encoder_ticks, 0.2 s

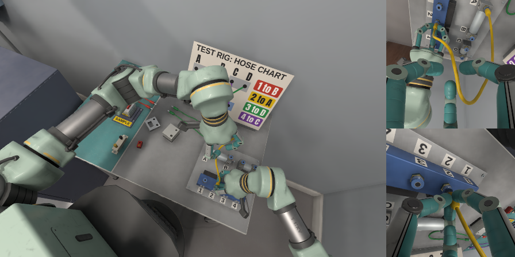R joints 71 39 -77 107 -117 96 107, 442 -106 88, -13 34 -93, -30 88 37, 5, tips 0 -6 145, 11 4 147, -12 6 146. L joints 85 14 -58 102 -139 127 103, 475 -32 285, 11 -32 -94, 45 86 -24, 25, tips 0 22 140, 17 -10 139, -17 -10 139. Torso joints 379. Base. Camera 244 -63 765, 40 25 -88, 66 -75 9
2859,2496,1175,3267,712,3140,3266,5,0,-6,145,11,4,147,-12,6,146,3015,2207,1386,3205,461,3496,3222,25,0,22,140,17,-10,139,-17,-10,139,379,0,0,2048

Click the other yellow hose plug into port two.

2842,2491,1166,3258,701,3125,3266,0,0,4,140,-7,-5,136,5,-2,137,3023,2214,1390,3206,469,3502,3217,68,0,42,144,35,-21,143,-40,-23,144,379,0,0,2048
